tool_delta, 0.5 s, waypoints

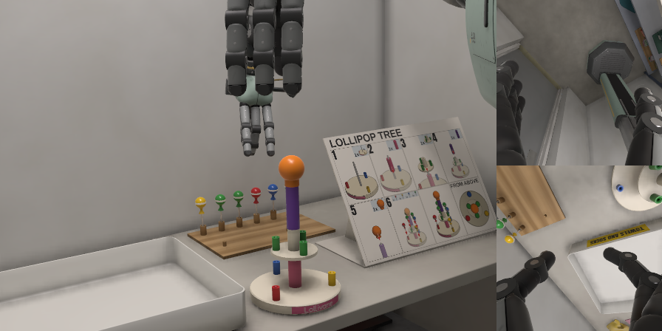R -11 276 1373, -13 99 7, 19 10 -98, 56, tips 0 -38 145, 23 102 129, 0 36 146, -23 101 131. L 22 56 625, 0 100 0, 15 0 99, 126, tips 0 76 145, 23 -74 147, 0 -74 147, -23 -74 147. Base. Camera 562, -1 23 97, 100 4 0

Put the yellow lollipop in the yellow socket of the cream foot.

R464356616517489515501t500500500i500500501m500501500r500503498 L500501500 B500500500
